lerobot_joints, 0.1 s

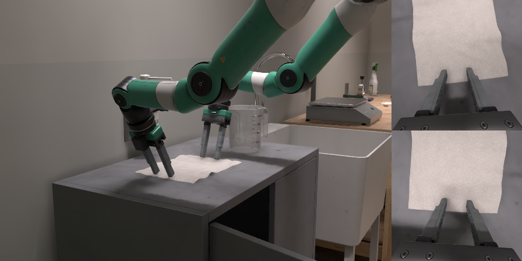R joints 3 33 64 -161 97 -89, 432 -142 16, 1 32 -95, 100 -2 0, 40. L joints 0 36 54 -152 92 -91, 436 83 16, -2 -47 -88, -100 3 1, 40. Torso joints 391. Base. Camera -294 990 325, 56 -81 -17, -83 -56 -1
{"right_j1.pos": 2.8, "right_j2.pos": 33.2, "right_j3.pos": 63.6, "right_j4.pos": -161.1, "right_j5.pos": 97.0, "right_j6.pos": -89.4, "right_grip.pos": 50, "left_j1.pos": -0.3, "left_j2.pos": 36.2, "left_j3.pos": 54.4, "left_j4.pos": -151.8, "left_j5.pos": 91.5, "left_j6.pos": -90.7, "left_grip.pos": 50, "t1.pos": 390.6, "forward.pos": 0.0, "left.pos": 0.0, "turn_left.pos": 0.0}

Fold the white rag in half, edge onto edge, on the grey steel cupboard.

{"right_j1.pos": 2.7, "right_j2.pos": 33.0, "right_j3.pos": 63.1, "right_j4.pos": -161.1, "right_j5.pos": 96.3, "right_j6.pos": -89.3, "right_grip.pos": 50, "left_j1.pos": -0.6, "left_j2.pos": 36.4, "left_j3.pos": 53.3, "left_j4.pos": -152.0, "left_j5.pos": 90.8, "left_j6.pos": -90.8, "left_grip.pos": 50, "t1.pos": 390.6, "forward.pos": 0.0, "left.pos": -0.2, "turn_left.pos": 0.0}
